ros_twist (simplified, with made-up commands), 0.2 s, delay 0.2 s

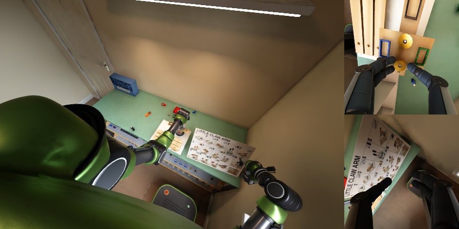R 400 -242 1151, 26 -1 -97, -75 -63 -19, 41, tips 0 -30 145, 12 28 147, -12 29 147. L 631 201 945, -10 -1 -100, 99 11 -10, 25, tips 0 21 144, 12 -21 146, -12 -22 147. Base. Camera 100 35 1824, 54 28 -79, 46 -89 0

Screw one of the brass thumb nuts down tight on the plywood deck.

right_twist: {linear: {x: 0.000, y: 0.000, z: 0.000}, angular: {x: 0.00, y: 0.00, z: 0.00}}
right_gripper: {position: 0.042}
right_thumb: {thumb_x: 0.000, thumb_y: 0.000, thumb_z: 0.000}
right_index: {index_x: 0.000, index_y: 0.000, index_z: 0.000}
right_middle: {middle_x: 0.000, middle_y: 0.000, middle_z: 0.000}
left_twist: {linear: {x: 0.000, y: 0.002, z: 0.021}, angular: {x: -0.01, y: 0.02, z: 1.11}}
left_gripper: {position: 0.030}
left_thumb: {thumb_x: 0.000, thumb_y: 0.000, thumb_z: 0.000}
left_index: {index_x: 0.000, index_y: 0.000, index_z: 0.000}
left_middle: {middle_x: 0.000, middle_y: 0.000, middle_z: 0.000}
cmd_vel: {linear: {x: 0.000, y: 0.000}, angular: {z: 0.00}}
